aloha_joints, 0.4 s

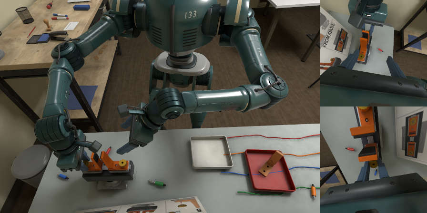R joints 85 22 -86 52 -95 89 -80, 614 -191 935, 0 0 -100, 94 35 0, 23. L joints 76 21 -71 87 -94 60 -15, 535 -65 1021, 19 -68 -71, -96 -27 0, 80. Torso joints 396. Base. Camera 780 152 1502, -61 -22 -76, -27 96 -7
[1.329, 0.372, -1.235, 1.511, -1.635, 1.039, -0.254, 0.73, 1.491, 0.377, -1.499, 0.908, -1.660, 1.559, -1.399, 0.21, 0.396, 0.000, 0.000, 0.000]

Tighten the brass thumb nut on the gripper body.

[1.329, 0.372, -1.235, 1.511, -1.634, 1.039, -0.254, 0.73, 1.482, 0.375, -1.480, 0.904, -1.673, 1.567, -0.486, 0.00, 0.396, 0.000, 0.000, 0.000]
